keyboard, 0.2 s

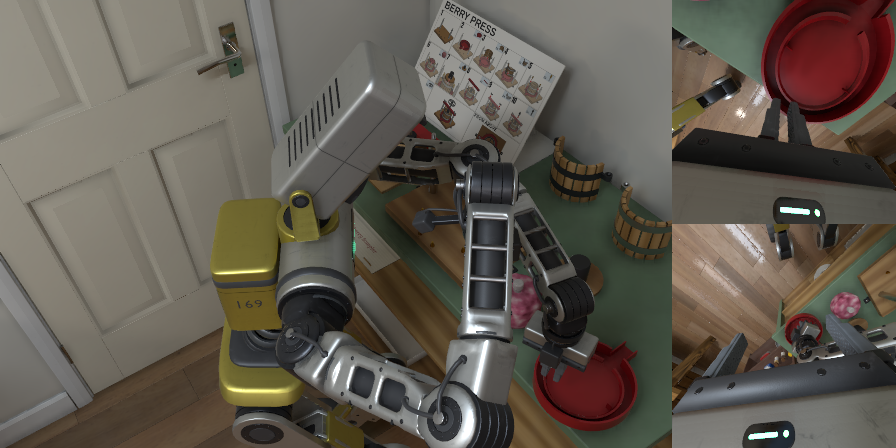R 139 827 643, 0 100 0, 1 0 100, 110. L 288 1123 679, 0 100 0, 81 0 -59, 12. Base. Camera 1198, -7 72 69, 100 9 0

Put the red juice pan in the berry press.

L> a4 s1 q8
